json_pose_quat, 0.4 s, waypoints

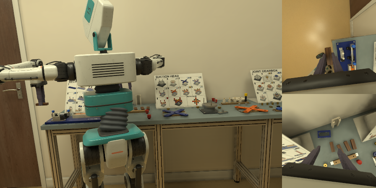R 501 -213 163, 21 -14 -97, -70 -71 -5, 76. L 312 404 168, 0 1 -100, 95 -31 0, 24. Base. Camera -1137 151 434, 94 -28 -18, -30 -95 -5
{"right": {"position": [0.501, -0.213, 0.163], "rotation": [0.026, 0.916, -0.381, 0.124], "gripper": 0.076}, "left": {"position": [0.312, 0.404, 0.168], "rotation": [0.002, -0.808, -0.589, -0.003], "gripper": 0.024}, "base": [0.000, 0.000, 0.000]}

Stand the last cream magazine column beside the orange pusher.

{"right": {"position": [0.568, -0.319, 0.146], "rotation": [0.026, 0.971, -0.157, 0.176]}, "left": {"gripper": 0.000}}
